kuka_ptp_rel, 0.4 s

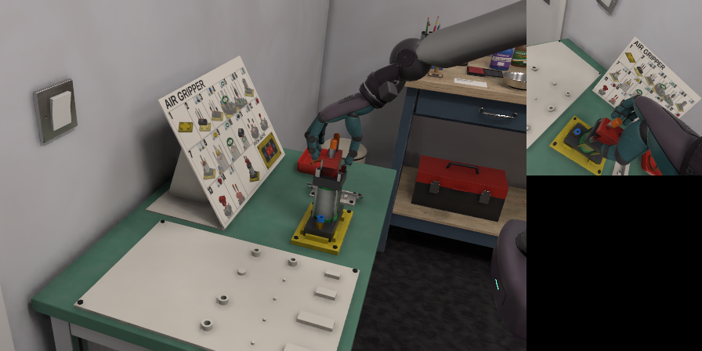R joints 68 5 59 116 12 26 -22, 493 -37 172, 1 3 -100, 100 5 1, 51, tips 15 13 124, 20 80 125, 4 79 126, -13 79 122, -28 78 110. Torso joints 635. Base. Camera 344 881 588, 27 -85 -46, -94 -33 6

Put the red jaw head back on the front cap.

PTP_REL {A1 1.01, A2 -1.30, A3 0.44, A4 -0.82, A5 1.92, A6 1.72, A7 -1.33}
GRIP(51.0)
